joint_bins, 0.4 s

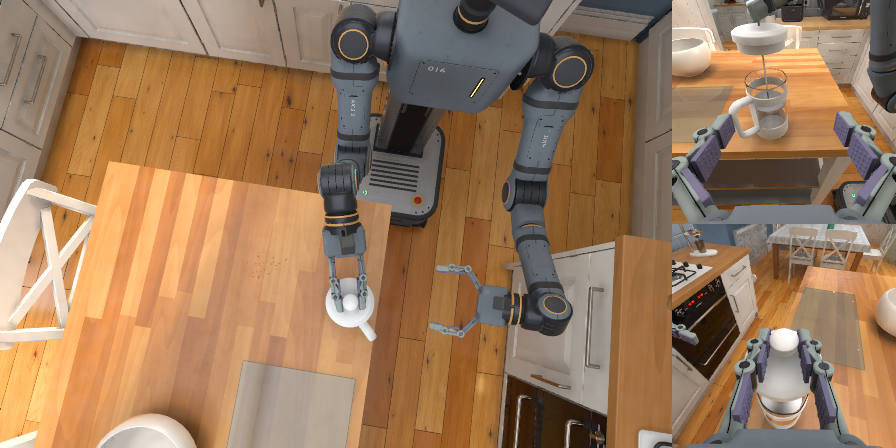R joints 35 -6 124 9 -90 -9, 620 -144 1228, 91 25 -34, 26 -96 0, 30. L joints 44 5 80 83 -99 -58, 585 30 1148, -1 -97 -25, -100 1 0, 106. Torso joints 725. Camera 625 -173 2062, -17 -3 -98, -16 99 0

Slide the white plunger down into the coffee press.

121 128 129 128 134 126 64 128 128 128 128 128 128 255 128
